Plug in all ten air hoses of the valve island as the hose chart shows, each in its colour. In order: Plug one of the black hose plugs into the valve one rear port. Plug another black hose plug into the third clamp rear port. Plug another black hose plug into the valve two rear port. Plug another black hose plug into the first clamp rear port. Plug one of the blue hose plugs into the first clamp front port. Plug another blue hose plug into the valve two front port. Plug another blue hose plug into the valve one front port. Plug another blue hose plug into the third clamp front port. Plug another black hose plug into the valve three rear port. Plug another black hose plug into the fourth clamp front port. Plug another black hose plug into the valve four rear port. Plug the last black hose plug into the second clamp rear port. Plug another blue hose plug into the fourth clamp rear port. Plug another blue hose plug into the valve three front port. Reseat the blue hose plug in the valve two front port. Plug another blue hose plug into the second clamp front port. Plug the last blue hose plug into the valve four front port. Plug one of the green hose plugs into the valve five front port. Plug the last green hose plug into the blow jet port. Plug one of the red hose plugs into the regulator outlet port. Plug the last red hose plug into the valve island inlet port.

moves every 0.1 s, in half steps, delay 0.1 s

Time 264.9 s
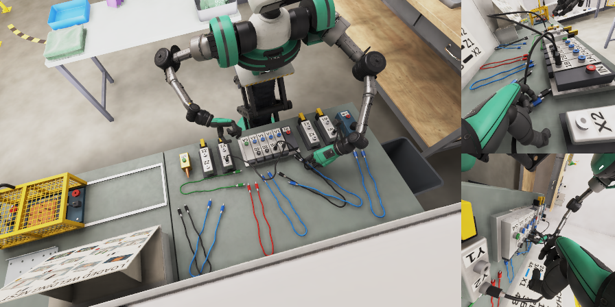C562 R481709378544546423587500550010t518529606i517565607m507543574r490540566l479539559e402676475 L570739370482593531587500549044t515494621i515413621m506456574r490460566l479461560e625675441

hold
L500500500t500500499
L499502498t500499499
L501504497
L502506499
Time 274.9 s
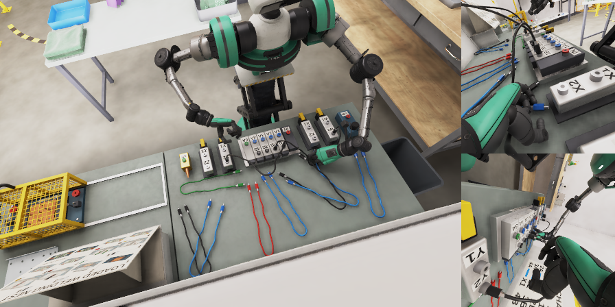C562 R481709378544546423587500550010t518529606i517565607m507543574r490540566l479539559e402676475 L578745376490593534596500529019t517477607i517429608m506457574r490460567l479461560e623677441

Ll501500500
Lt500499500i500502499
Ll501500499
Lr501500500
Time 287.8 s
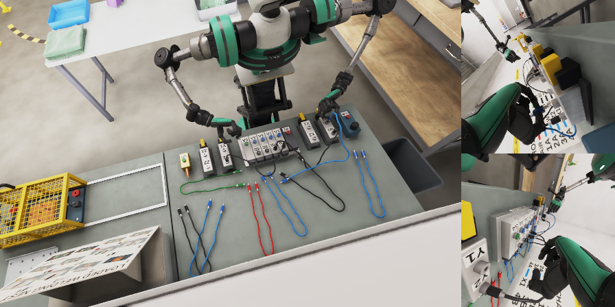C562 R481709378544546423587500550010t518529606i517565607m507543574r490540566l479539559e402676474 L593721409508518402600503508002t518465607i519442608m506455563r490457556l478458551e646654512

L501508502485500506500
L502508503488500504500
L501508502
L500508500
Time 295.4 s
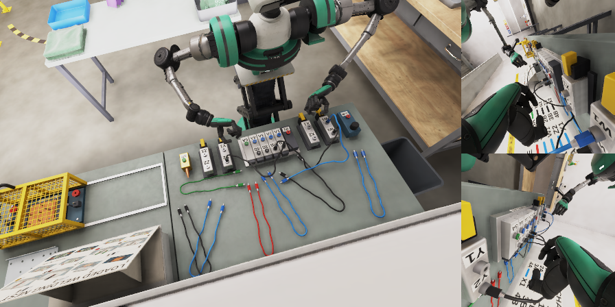C562 R481709378544546423587500550010t518529606i517565607m507543574r490540566l479539559e402675474 L576712408501533406600504502011t518472607i517434608m506457574r490459566l479461559e647653510

L489494471502494510500
L482488447506488515500
L475486425508484521500
L471484416509482528500
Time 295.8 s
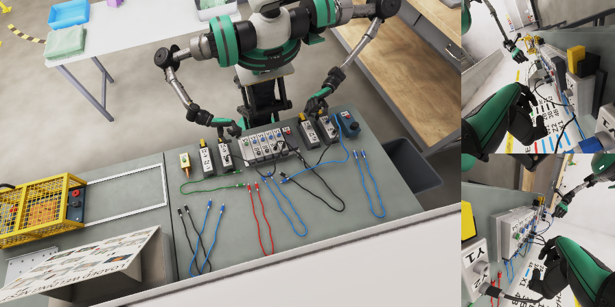C562 R481709378544546423587500550010t518529606i517565607m507543574r490540566l479539559e402675474 L574710401504535407599511508011t518472607i517434608m506457574r490459566l479461559e649656498

L471486416511480529500
L472486422511480529500
L475490429511478529500e488510413
L480492436509478528500
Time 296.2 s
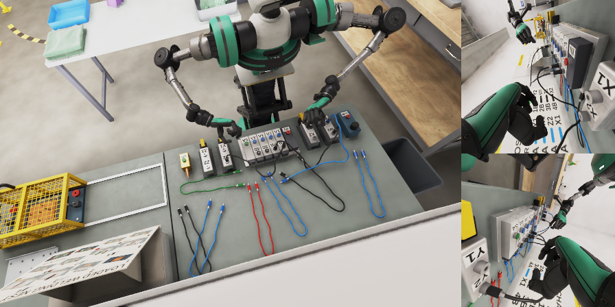C562 R481710378544546423587500550010t518529606i517565607m507543574r490540566l479539559e402675474 L568708385508543410593530522011t518472607i517434608m506457574r490459566l479461559e648659479

L484494445509478528500
L487498453509476528500
L489498456507474527500
L490500458507474527500e481514448
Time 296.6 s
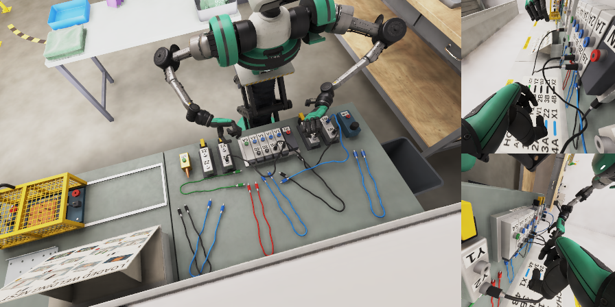C562 R481710378544546423587500550010t518529606i517565607m507543574r490540566l479539559e402675474 L566708374513551415581544539011t518472607i517434608m506457574r490459566l479461559e644662467

L491500460508476526500
L493500461507476524500
L494500463507474524500
L493502469508474526500
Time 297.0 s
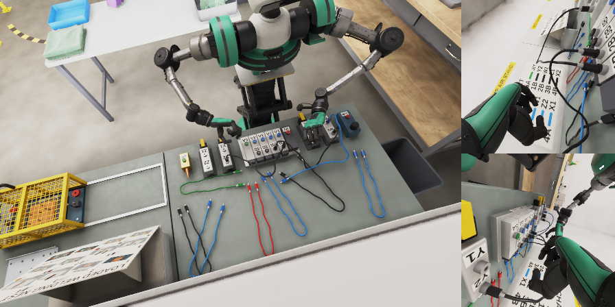C562 R481709378544546423587500550010t518529606i517565607m507543574r490540566l479539559e402675474 L564708366517558420564555554011t518472607i517434608m506457574r490459566l479461559e640665458

L494502470508476526500
L492502471507476524500
L491502472507474524500
L489504474508474526500
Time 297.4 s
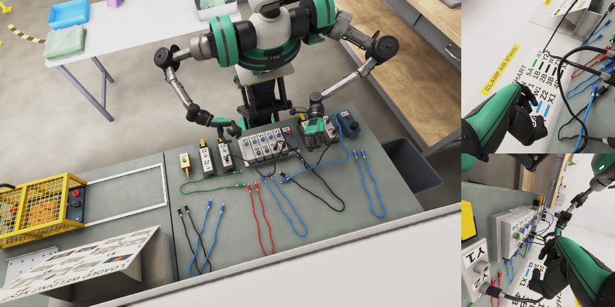C562 R481709378544546423587500550010t518529606i517565607m507543574r490540566l479539559e402675474 L563709360519566427543561567011t518472607i517434608m506457574r490459566l479461559e635669452

L488504476510476525500
L488504476513478522500e473508468
L487504478518478522500
L488504479520480522500
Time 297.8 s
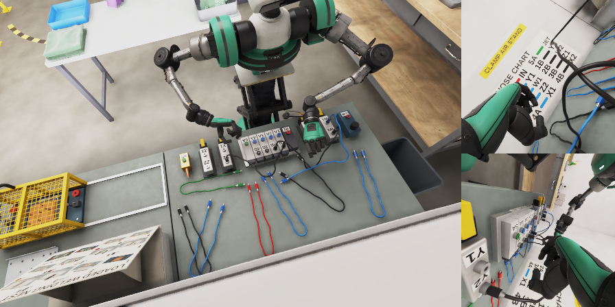C562 R481709378544546423587500550010t518529606i517565607m507543574r490540566l479539559e402675474 L561710355519575436520561577011t518472607i517434608m506457574r490459566l479461559e630671445

L489506481520480522500
L489506481520480522500
L487508482520480522500
L489510481520480522500e473500475
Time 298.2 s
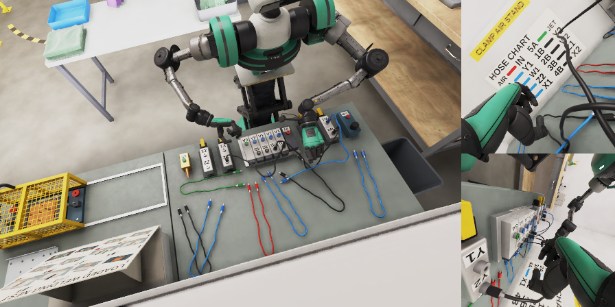C562 R481709378544546423587500550010t518529606i517565607m507543574r490540566l479539559e402675474 L558712352514586450500551586011t518472607i517434608m506457574r490459566l479461559e624673440

L487514482522480521500
L486514480522480521500
L483516483520480522500
L482518481520480522500
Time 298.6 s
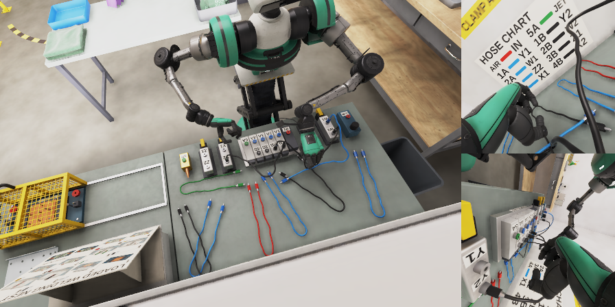C562 R481710378544546423587500550010t518529606i517565607m507543574r490540566l479539559e402675474 L555716348506594465480535591011t518472607i517434608m506457574r490459566l479461559e618674436

L479520483520480522500
L472526481522482521500
L461534479521484520500
L448544475519488516500
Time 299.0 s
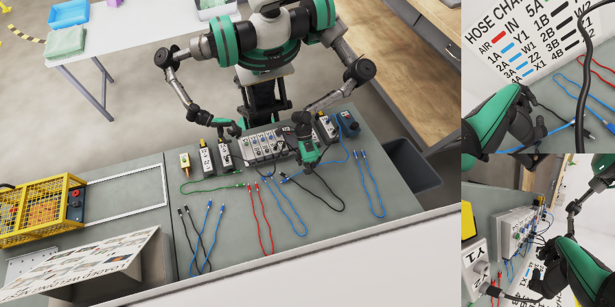C562 R481709378544546423587500550010t518529606i517565607m507543574r490540566l479539559e402675474 L550721345495598479464517592011t518472607i517434608m506457574r490459566l479461559e609677431

L438554477516490513500e428514474
L436556478511494509500
L441550482507496507500
L454540486506496505500
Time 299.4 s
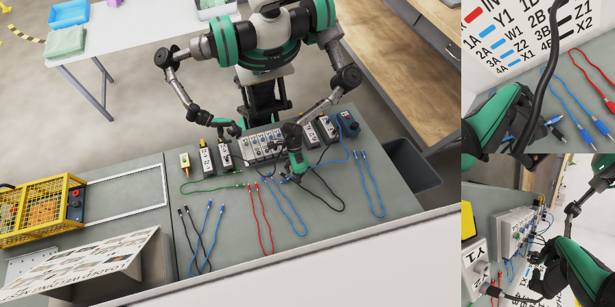C562 R481710378544546423587500550010t518529606i517565607m507543574r490540566l479539559e402675474 L537731341487599489457504590011t518472607i517434608m506457574r490459566l479461559e595680427

L467528491505496504500
L481516494
L492508498
hold
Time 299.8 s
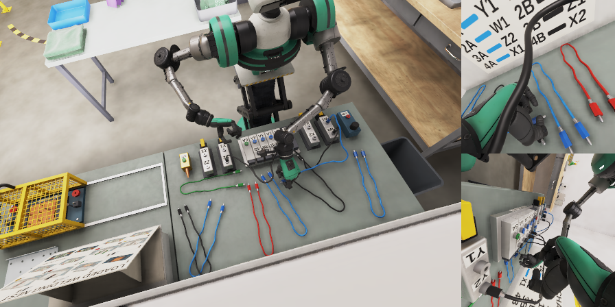C562 R481710378544546423587500550010t518529606i517565607m507543574r490540566l479539559e402675474 L531737339485599492456500590011t518472607i517434608m506457574r490459566l479461559e589681426

hold
L500498500500500500500
L500498500
hold
hold
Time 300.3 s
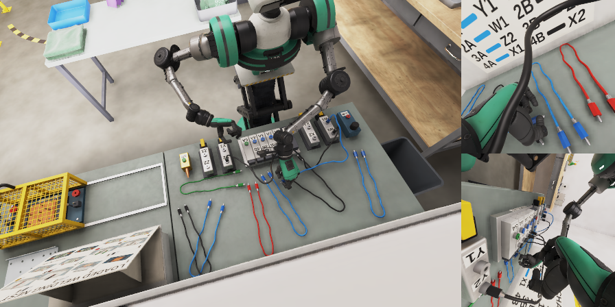C562 R481710378544546423587500550010t518529606i517565607m507543574r490540566l479539559e402675474 L531737339485599492456500590011t518472607i517434608m506457574r490459566l479461559e589681426

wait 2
L500502500
L502506499
L500510500
L500512500
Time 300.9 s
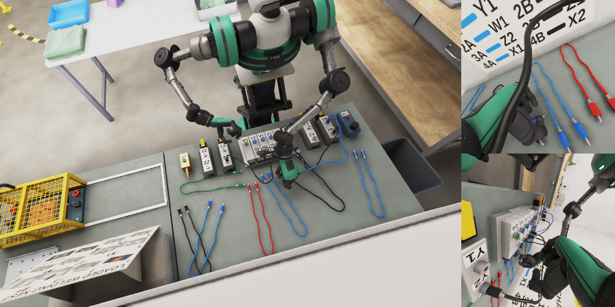C562 R481709378544546423587500550010t518529606i517565607m507543574r490540566l479539559e402675474 L531737339485599492456500590011t518472607i517434608m506457574r490459566l479461559e588682426

L500512500
L500512500
L501512502
L501512502
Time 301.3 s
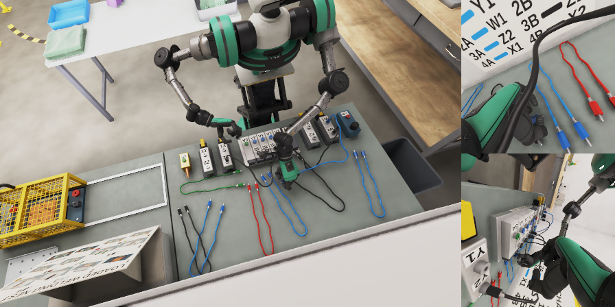C562 R481709378544546423587500550010t518529606i517565607m507543574r490540566l479539559e402675474 L531740339485599492456500590011t518472607i517434608m506457574r490459566l479461559e588682426

L503512501
L500512500
L500512500
L501510502498500501500
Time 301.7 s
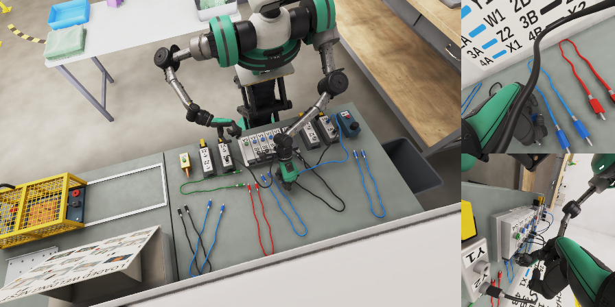C562 R481709378544546423587500550010t518529606i517565607m507543574r490540566l479539559e402675474 L531742339485599492456500590011t518472607i517434608m506457574r490459566l479461559e587683427

L504510502
L507510503
L508508504
L509504506
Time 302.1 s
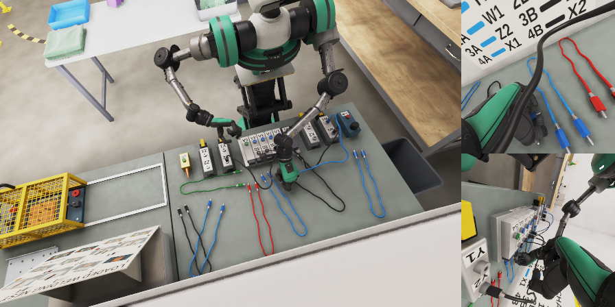C562 R481709378544546423587500550010t518529606i517565607m507543574r490540566l479539559e402675474 L532745339484598492456500590011t518472607i517434608m506457574r490459566l479461559e588685427

L509500506e512496499
L511500505
L512500504
L512502506
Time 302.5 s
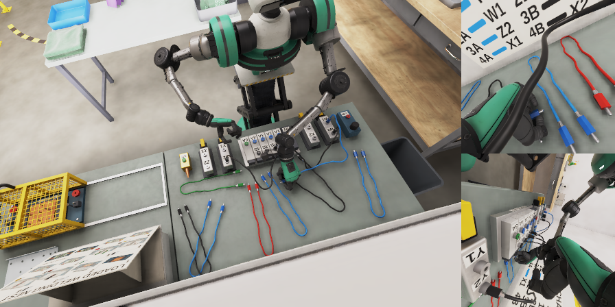C562 R481709378544546423587500550010t518529606i517565607m507543574r490540566l479539559e402675474 L534745340484598492456501590011t518472607i517434608m506457574r490459566l479461559e591684428

L511500505
L509500503
L507500503
hold
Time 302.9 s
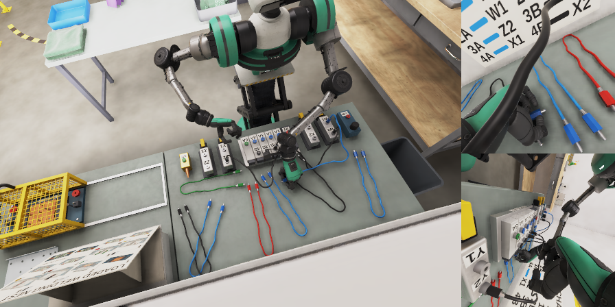C562 R481709378544546423587500550010t518529606i517565607m507543574r490540566l479539559e402675474 L536745341484598492456500590011t518472607i517434608m506457574r490459566l479461559e593685428

L501500502
hold
hold
hold
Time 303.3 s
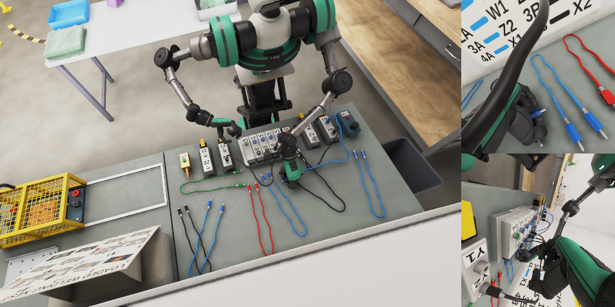C562 R481709378544546423587500550010t518529606i517565607m507543574r490540566l479539559e402675474 L536745341484598492456500590011t518472607i517434608m506457574r490459566l479461559e593685428

hold
L501498502
L505498504
L507498507
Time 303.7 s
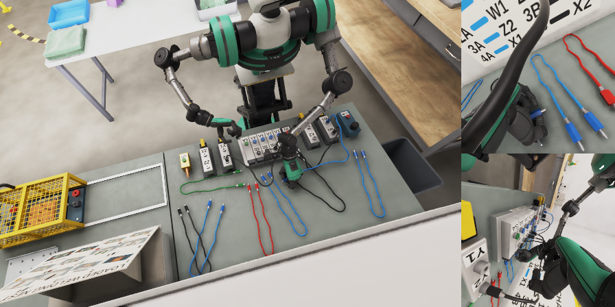C562 R481710378544546423587500550010t518529606i517565607m507543574r490540566l479539559e402675474 L537745342484598492456500590011t518472607i517434608m506457574r490459566l479461559e593685429

L508500509
L507500507
L506500505
L502498503
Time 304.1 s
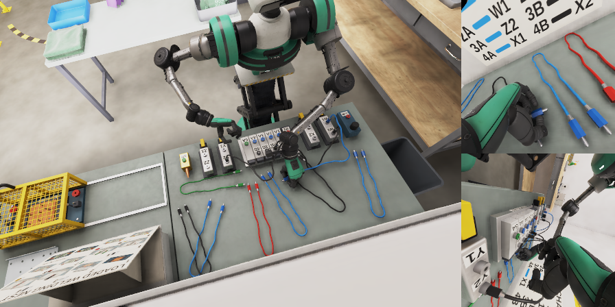C562 R481709378544546423587500550010t518529606i517565607m507543574r490540566l479539559e402675474 L538745343484598492456500590011t518472607i517434608m506457574r490459566l479461559e595685429

hold
hold
L504500502
L508500504
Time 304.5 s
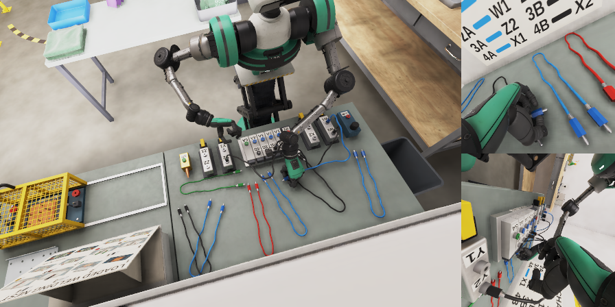C562 R481710378544546423587500550010t518529606i517565607m507543574r490540566l479539559e402675474 L538745343484598492456500590011t518472607i517434608m506457574r490459566l479461559e596685430

L508502504
L505502504
hold
hold
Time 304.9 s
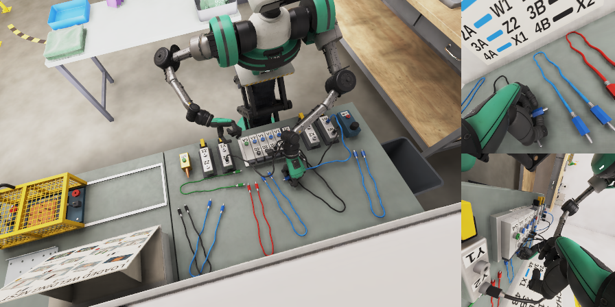C562 R481709378544546423587500550010t518529606i517565607m507543574r490540566l479539559e402675474 L540745344484598492456500590011t518472607i517434608m506457574r490459566l479461559e597685430

hold
hold
hold
hold
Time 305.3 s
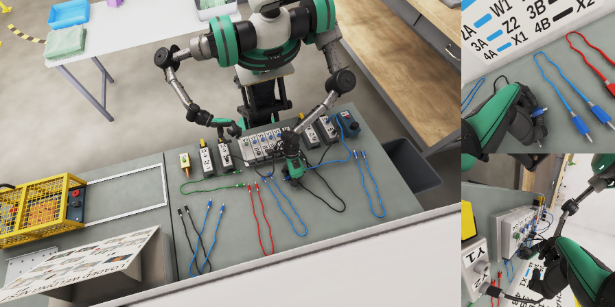C562 R481709378544546423587500550010t518529606i517565607m507543574r490540566l479539559e402675474 L540745344484598492456500590011t518472607i517434608m506457574r490459566l479461559e597685430

Lt500498500i500503500
Lt500495500i501505500
Li501505500
Li501506500
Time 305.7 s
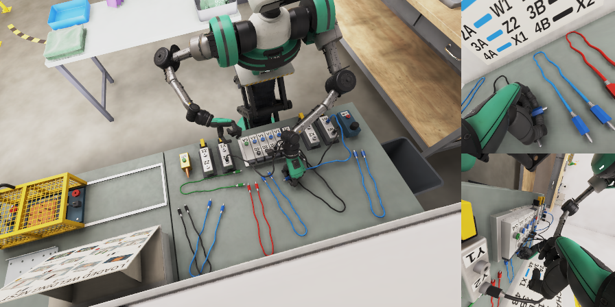C562 R481710378544546423587500550010t518529606i517565607m507543574r490540566l479539559e402675474 L540745344484598492456500590006t518468607i518438608m506457574r490459566l479461559e597685430

Li501506500
Lt500498498i500505497r500500499
Lt501491494i502510493m500500497r500500497l500499498
Lt502484491i503514490l501500497
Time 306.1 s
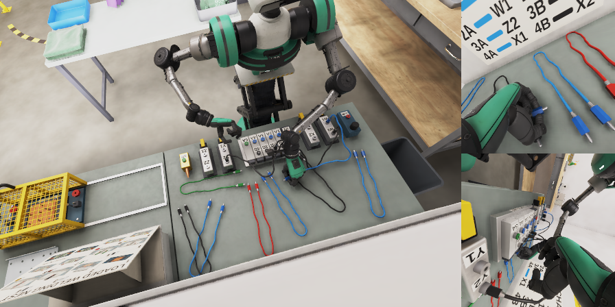C562 R481710378544546423587500550010t518529606i517565607m507543574r490540566l479539559e402675474 L540745344484598492456500590004t517468606i518442607m506457573r490459565l479461559e597685430

Li503512492m500500497r500500497l501499497
Lt502483491i503515492m500500497r500500497l501499497
Lm500500497r500500497
Lm500500497r500500497l500500498
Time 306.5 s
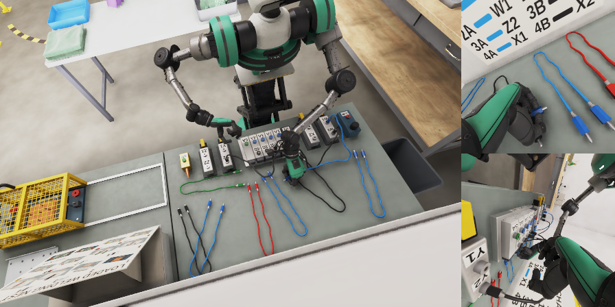C562 R481709378544546423587500550010t518529606i517565607m507543574r490540566l479539559e402675474 L540745344484598492456500590002t518466606i518442607m507457569r490459561l479460555e597685430

Lt502484491m500500497r500500497l500500498
hold
Lm500500497r500499497l500499498
hold
L501500502
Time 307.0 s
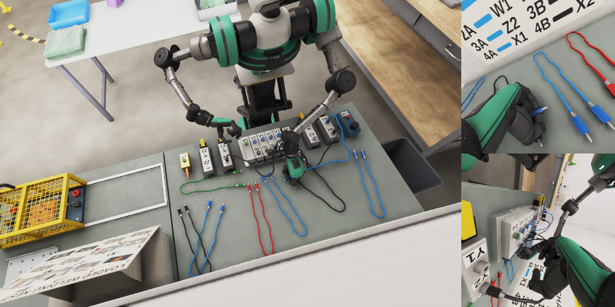C562 R481709378544546423587500550010t518529606i517565607m507543574r490540566l479539559e402675474 L540745344484598492456500590002t518466606i518442608m507456565r490459558l479459552e597685430

Lm500499498r499499499l500499499
hold
hold
Lm500499499r500499499
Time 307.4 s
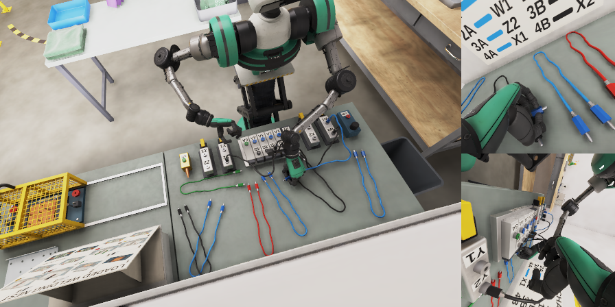C562 R481710378544546423587500550010t518529606i517565607m507543574r490540566l479539559e402675474 L540745344484598492456500590002t518466606i518442608m507456563r490458557l478458551e597685430

hold
L500498500
L499494498
L501490497
L502488496
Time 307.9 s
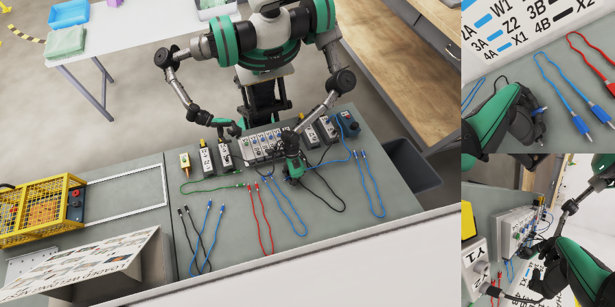C562 R481710378544546423587500550010t518529606i517565607m507543574r490540566l479539559e402675474 L540745344484598492456500590003t518466606i518442608m507455562r490457556l478458551e597685430

L505490494
L507492493
L507492493
L508492494
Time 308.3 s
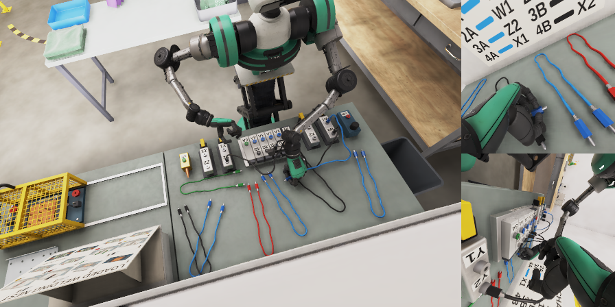C562 R481709378544546423587500550010t518529606i517565607m507543574r490540566l479539559e402675474 L541743343484598492456500590003t518466606i518442608m507455562r490457556l478458551e598684430

L510494493
L511496495
L511498495
L511498495
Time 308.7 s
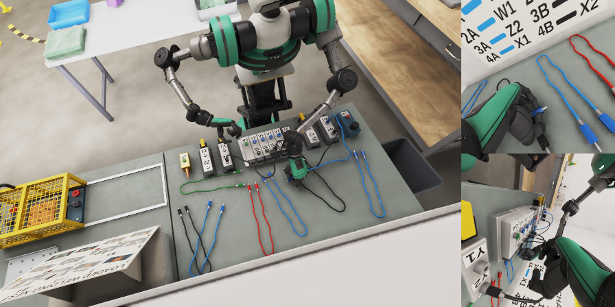C562 R481709378544546423587500550010t518529606i517565607m507543574r490540566l479539559e402675474 L542742342484598492456500590003t518466606i518442608m507455562r490457556l478458551e598684430

L511498495
L512496496
L512498496
L511496495
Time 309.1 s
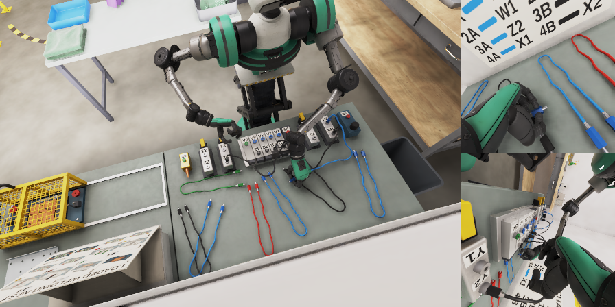C562 R481710378544546423587500550010t518529606i517565607m507543574r490540566l479539559e402675474 L545742341484598492456500590003t518466606i518442608m507455562r490457556l478458551e600684430

L511496495
L511496495
L512498496
L512498496e508492497
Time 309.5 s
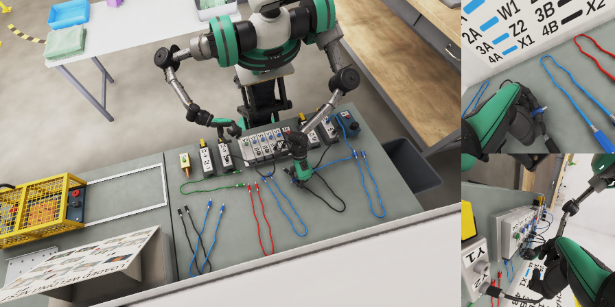C562 R481709378544546423587500550010t518529606i517565607m507543574r490540566l479539559e402675474 L547741340484598492456500590003t518466606i518442608m507455562r490457556l478458551e600683430

L512496496
L512496496
L510496498
L509496496
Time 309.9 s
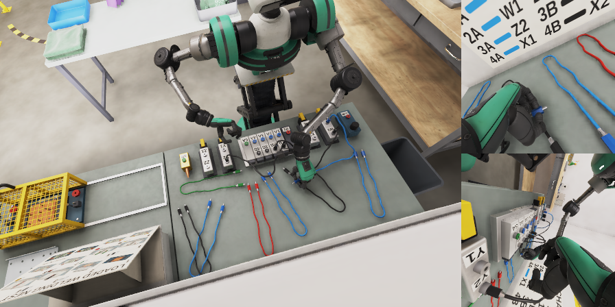C562 R481709378544546423587500550010t518529606i517565607m507543574r490540566l479539559e402675474 L549741339484598492456500590003t518466606i518442608m507455562r490457556l478458551e602682430

L509496496
L512498496
L513498498
L513496498
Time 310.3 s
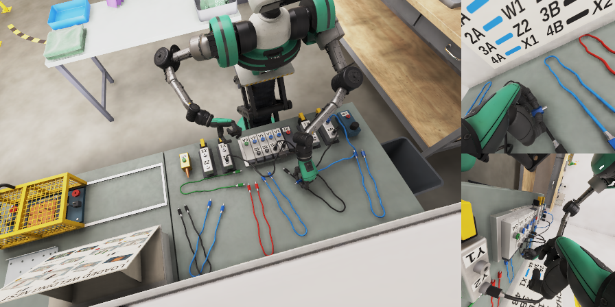C562 R481710378544546423587500550010t518529606i517565607m507543574r490540566l479539559e402675474 L551740338484598492456500590003t518466606i518442608m507455562r490457556l478458551e603682430

L512496496
L510496498
L510496498
L509496499
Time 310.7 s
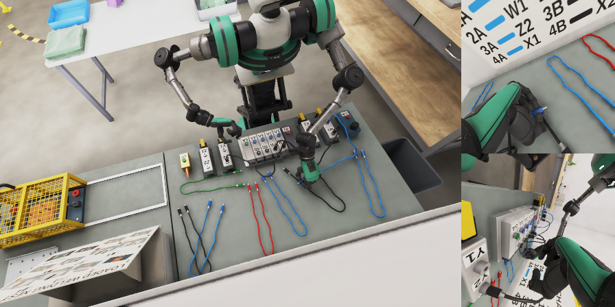C562 R481709378544546423587500550010t518529606i517565607m507543574r490540566l479539559e402675474 L554740338484598492456500590003t518466606i518442608m507455562r490457556l478458551e604681431

hold
hold
L500500500
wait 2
L503480508499506496500
L507456517496512491500
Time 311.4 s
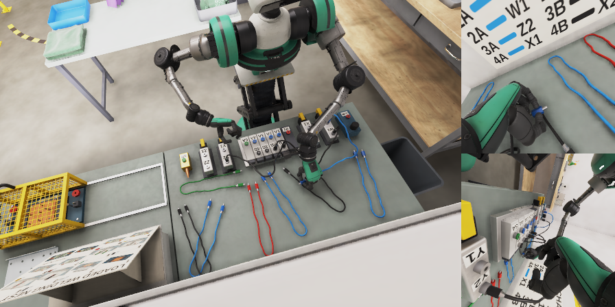C562 R481710378544546423587500550010t518529606i517565607m507543574r490540566l479539559e402675474 L555739338484598492456500590003t518466606i518442608m507455562r490457556l478458551e605681431

L511432526494520485500
L512424531494526480500e550464512
L511432534492530479500
L511446534492530479500
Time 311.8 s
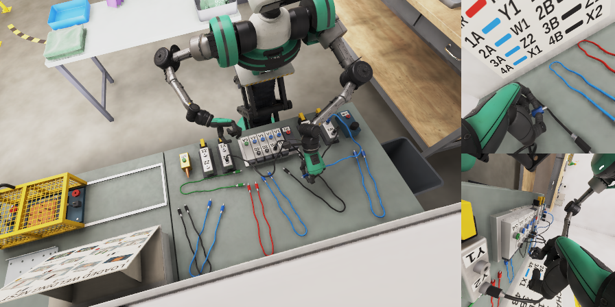C562 R481709378544546423587500550010t518529606i517565607m507543574r490540566l479539559e402675474 L557726343494599489470509595003t518466606i518442608m507455562r490457556l478458551e614675433

L510458535492530479500
L507462531492530479500
L508468529490530478500
L508472529490530478500
